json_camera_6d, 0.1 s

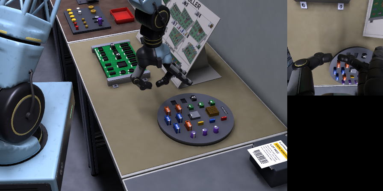R 36 -32 1399, 3 78 63, 95 -22 21, 13, tips 0 -20 157, 30 121 160, 0 17 160, -30 120 161. Camera 919, 0 -79 -62
{"arm": {"position": [0.036, -0.032, 1.399], "rotation": [-0.302, -0.592, 0.747, 0.953, -0.216, 0.214], "gripper": 0.013, "thumb": [0.000, -0.020, 0.157], "index": [0.030, 0.121, 0.160], "middle": [0.000, 0.017, 0.160], "ring": [-0.030, 0.120, 0.161]}}

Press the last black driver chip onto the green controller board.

{"arm": {"position": [0.086, -0.021, 1.392], "rotation": [-0.300, -0.589, 0.750, 0.953, -0.216, 0.211], "gripper": 0.013, "thumb": [0.000, -0.020, 0.157], "index": [0.030, 0.125, 0.156], "middle": [0.000, 0.016, 0.160], "ring": [-0.030, 0.123, 0.158]}}
